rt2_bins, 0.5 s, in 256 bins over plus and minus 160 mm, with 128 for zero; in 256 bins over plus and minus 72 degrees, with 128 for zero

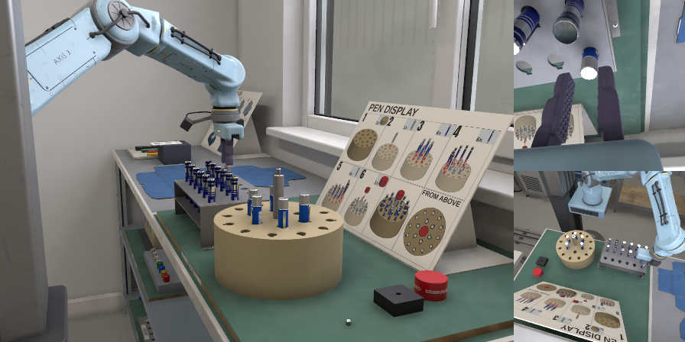R 485 -508 144, 0 0 -100, 100 0 0, 24. Camera -627 -163 350, 92 -35 -20, -36 -93 0

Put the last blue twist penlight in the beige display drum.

0 126 127 110 128 128 128 170
